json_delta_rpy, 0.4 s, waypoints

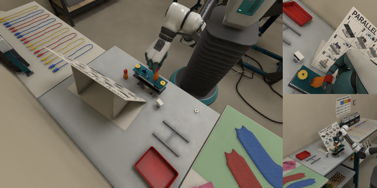R 648 -306 169, 0 1 -100, 97 -26 0, 5, tips 15 31 124, 16 59 125, 7 44 70, -10 40 62, -21 40 56. Base. Camera 1039 -203 630, -45 -20 -87, -44 90 2

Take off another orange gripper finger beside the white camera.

{"arm": {"position": {"x": 0.4, "y": 0.1, "z": 12.2}, "grip": 0.00, "thumb": {"thumb_x": 1.8, "thumb_y": 15.3, "thumb_z": -4.7}, "index": {"index_x": 2.3, "index_y": -14.4, "index_z": -4.9}, "middle": {"middle_x": 0.0, "middle_y": 0.0, "middle_z": -4.4}, "ring": {"ring_x": 0.1, "ring_y": 0.4, "ring_z": -4.2}, "little": {"little_x": -0.1, "little_y": 0.4, "little_z": -3.0}}}
